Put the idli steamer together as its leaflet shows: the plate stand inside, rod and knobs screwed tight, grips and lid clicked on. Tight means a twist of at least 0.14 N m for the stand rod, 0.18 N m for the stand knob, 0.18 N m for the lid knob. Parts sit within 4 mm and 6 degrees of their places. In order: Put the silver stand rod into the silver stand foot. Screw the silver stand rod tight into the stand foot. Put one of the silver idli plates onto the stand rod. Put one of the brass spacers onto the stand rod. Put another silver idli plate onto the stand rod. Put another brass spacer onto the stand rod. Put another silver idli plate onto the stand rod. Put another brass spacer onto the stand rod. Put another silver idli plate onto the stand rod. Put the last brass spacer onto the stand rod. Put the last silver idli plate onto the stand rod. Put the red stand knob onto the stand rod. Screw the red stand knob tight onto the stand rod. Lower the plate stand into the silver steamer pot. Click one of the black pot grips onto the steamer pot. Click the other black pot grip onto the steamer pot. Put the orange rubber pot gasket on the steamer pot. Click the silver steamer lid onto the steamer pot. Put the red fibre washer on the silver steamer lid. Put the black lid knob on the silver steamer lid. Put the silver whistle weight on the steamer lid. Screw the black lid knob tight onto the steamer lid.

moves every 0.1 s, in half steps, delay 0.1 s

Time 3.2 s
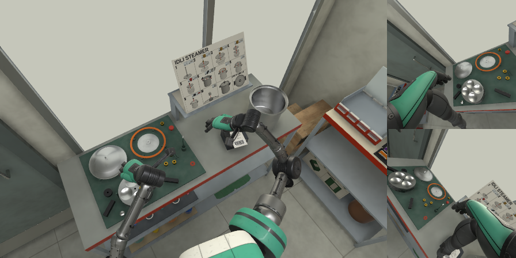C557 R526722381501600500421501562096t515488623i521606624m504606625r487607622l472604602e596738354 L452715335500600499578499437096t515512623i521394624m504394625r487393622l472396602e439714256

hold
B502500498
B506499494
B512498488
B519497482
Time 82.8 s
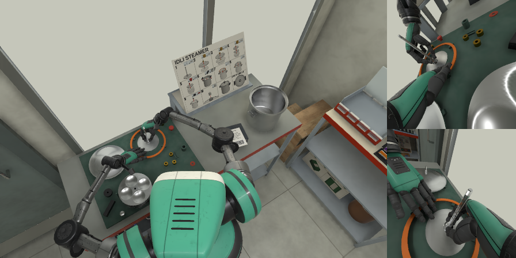C557 R434804425488594468407501536009t514535623i524559625m507559624r490540562l479540556e538751395 L419812388497600493450492414028t556396574i526359600m504346602r483355598l460379588e384753291

R507510494497572501500r500500497l500500498e555492505 Lm500503503
R505510494497572501500e537500501
R503512493498574499500t503509497r500501497l500501498e519508498
R503512493498574499500e500514496 Lm500501500
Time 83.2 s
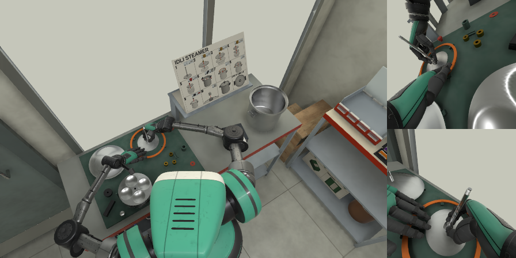C557 R434804424473594477433499574008t514536623i524559625m506559624r490540559l479540554e546750396 L420812388497600494450493414027t556396574i526359600m504348604r483355598l460379588e384753291

R503512493500574500500e485518495 Lm500501500
R501510494500574500500t504509498r499501499l500501499e468520494 Lm500501499
R499510493498574499500e453520492 Lm500500498
R498510495498574499500e440518488 Lm500500498
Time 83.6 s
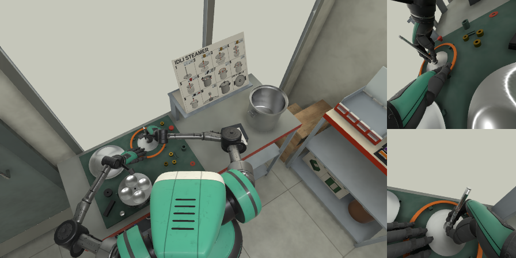C557 R434804424464593497487498599009t515535623i524559625m506559624r490542557l478541552e541754394 L420812388497600493450492414028t556396574i526359600m504347601r483355598l460379588e384753291

R496510494498574499500t503510497r500501499l500501499e430518485 Lm500502500
R496508494498574499500e421516479 Lm500499498
R494508493498572499500e414506476 Lm500498497
R494508495498572499500e410500472 Lm500502503
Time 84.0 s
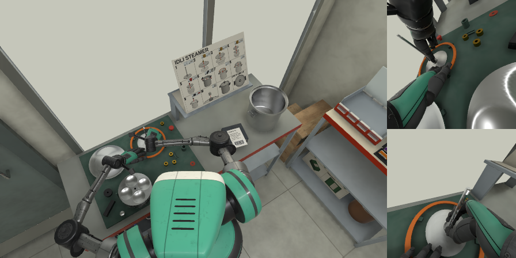C557 R434804424467593516539498592009t515535623i524558625m506559624r490542556l478542551e526756391 L419812388496600492450491414029t556396574i526359600m504345598r483355598l460379588e384752292

R494506495498574499500e407500464 Lm500500502
R493506497498574499500e404500454 Lm500502504
R492506498498570499500
R495506498500548500500
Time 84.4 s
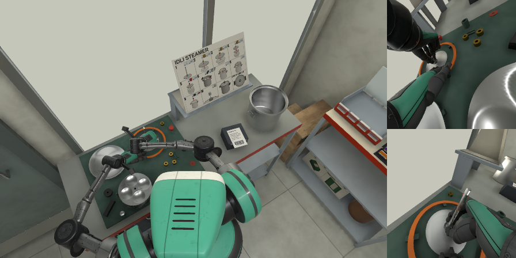C557 R434804424477593528576499565008t514535623i524558625m506559624r490542556l478542551e512756385 L419812388496600492450491414029t556396574i526359600m504345600r483355598l460379588e384753292

R496506498500522500500 Lm501502503
hold
Lm501503504
Rt503509497m500496499
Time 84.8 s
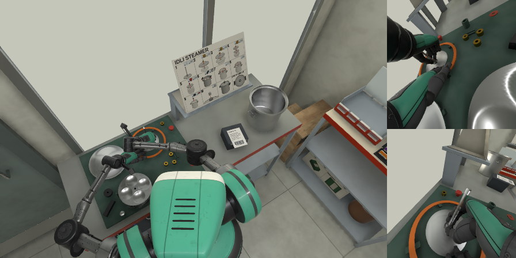C557 R433804424482593532585498552008t514535623i524558625m506559624r490542556l478542551e503755380 L419812388496600493450492414028t556396574i526359600m504346601r483355598l460379588e384752292

Rt501504499i500498499m500498499
R497504501500496500500t500499500i500501500m500501500
R500504504500466500500i500501500
R504504506497428501500t500498500i500502500m500502500
R508504506497404501500t500498500i500502500m500503501e625500564
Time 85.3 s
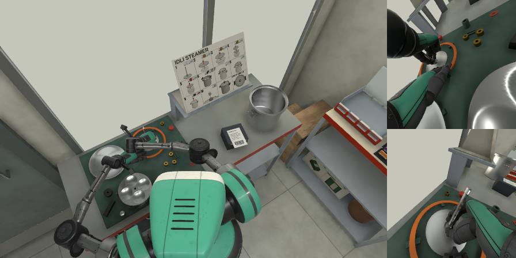C557 R433804424478593528575498566011t514533624i524560625m506559623r490542556l478542551e507756382 L419812388497600493450492414028t556396574i526359600m504346601r483355598l460379588e384753292

R508504506499394502500t500495500i500505500m500507501e629488555
R506504505500392500500t500493500i500506500m500511502r500498503l500500503e624484541
R505504504500390500500t501495500m500512503r500498506l500499504e611482527 Lm501503503
R503500503498390499500t501497501m500504502l501497506
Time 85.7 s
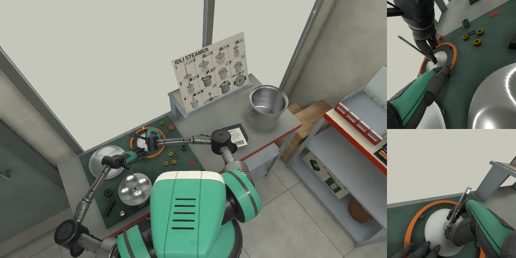C557 R434805424465594501499499600025t514527624i524566625m506568624r490541559l478542553e537754394 L419812388497600493450492414028t556396574i526359600m504346601r483355598l460379588e384753292

R500496504497392501500i500502501r500500502l501498503e567470513 Lm501504504
R499498506499402502500m500499500r500500502e537466510
R499498506499418502500m500499500r500500502l500500502
R498496505499428502500
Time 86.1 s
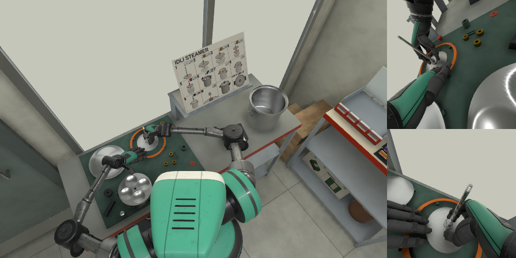C557 R435806424475594477435501576028t515526625i524568626m506569625r490540563l478540557e546748396 L419812388496600493450492414028t556396574i526359600m504347602r483355598l460379588e384753292

R496496505499432502500r500500502
R497498503499430502500r500500502l500500501
R497498503500428500500r500500502 Lm500503504
R496498500500440500500
